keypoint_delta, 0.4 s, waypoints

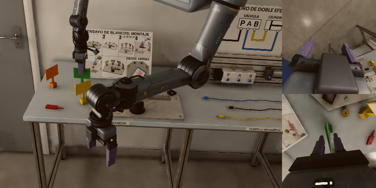R -276 811 1520, 0 100 0, -4 0 -100, 32. L -80 683 730, 0 100 0, -67 0 74, 94. Base. Camera 925, 4 53 85, 100 -7 0

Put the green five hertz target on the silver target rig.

R500521499498500474500500524 L500500500 B500500500
